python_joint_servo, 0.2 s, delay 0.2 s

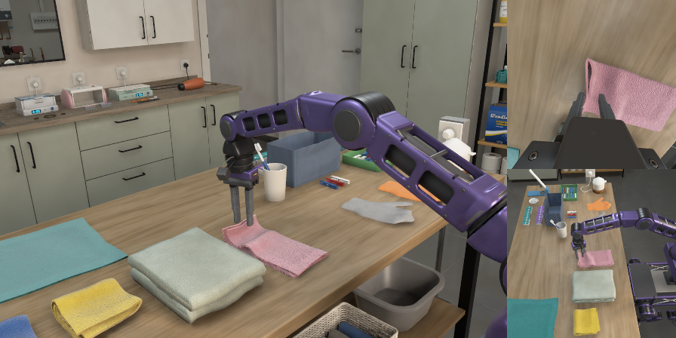R joints 0 57 0 50 -1 74 74, 685 -6 53, -1 -2 -100, -96 -28 1, 27. Torso joints 54. Camera -108 663 554, 70 -63 -33, -68 -74 -4
arm.servo_j([0.004, 0.990, 0.002, 0.868, -0.018, 1.291, 1.290])
arm.gripper.move(0.027)
torso.move(0.054)

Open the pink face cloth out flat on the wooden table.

arm.servo_j([-0.001, 0.824, 0.089, 1.152, -0.144, 1.175, 0.801])
arm.gripper.move(0.034)
